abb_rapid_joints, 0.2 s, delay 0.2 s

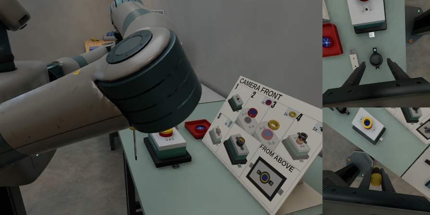R joints 113 22 -75 121 -60 98 -119, 397 -44 238, 0 0 -100, 68 -74 0, 29. L joints 101 72 -91 130 99 -95 -16, 436 365 70, 0 0 -100, -96 -26 0, 82. Torso joints 601. Base. Camera 449 -659 511, 3 93 -37, 100 -4 -1
T_ROB_R: MoveAbsJ [112.7,22.5,-74.6,120.9,-59.6,98.3,-119.0], vmax, fine, tool0;
T_ROB_R: g_MoveTo 29.0;
T_ROB_L: MoveAbsJ [101.2,71.6,-91.3,130.4,98.7,-94.6,-15.5], vmax, fine, tool0;
T_ROB_L: g_MoveTo 81.9;
Set_torso [601.0];
Set_base [0.0,0.0,0.0];

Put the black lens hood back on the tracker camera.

T_ROB_R: g_MoveTo 19.5;
T_ROB_L: MoveAbsJ [99.3,71.8,-92.1,130.7,96.6,-93.0,-16.1], vmax, fine, tool0;
Set_base [0.1,0.0,0.0];
